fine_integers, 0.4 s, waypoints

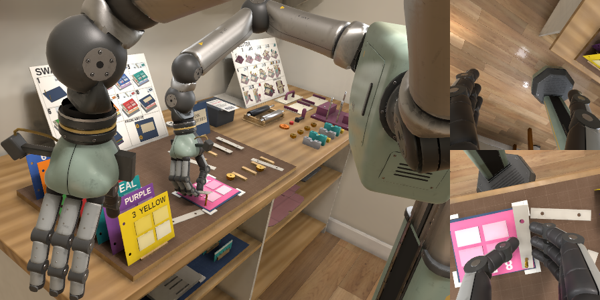R 456 -114 57, -32 23 -92, 56 83 1, 16, tips 0 -18 145, 23 15 147, 0 16 146, -23 17 146. L 495 403 269, 0 0 -100, 0 -100 0, 126, tips 0 76 145, 23 -74 147, 0 -74 147, -23 -74 147. Base. Camera 307 786 610, 9 -90 -43, -98 -16 14
45619,-11397,5671,-7955,-26360,-1824,1628,0,-1797,14472,2303,1523,14662,0,1601,14620,-2303,1656,14636,49461,40346,26858,31400,1,-36,12610,0,7574,14486,2303,-7409,14653,0,-7409,14653,-2303,-7409,14653,0,0,0

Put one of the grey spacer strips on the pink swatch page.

45247,-11291,6363,-7838,-27816,-1193,171,0,-1247,14298,2303,1252,14586,0,1349,14554,-2303,1378,14545,49420,40334,26884,31407,1,-15,12610,0,7575,14486,2303,-7410,14652,0,-7410,14652,-2303,-7410,14652,-4,3,5
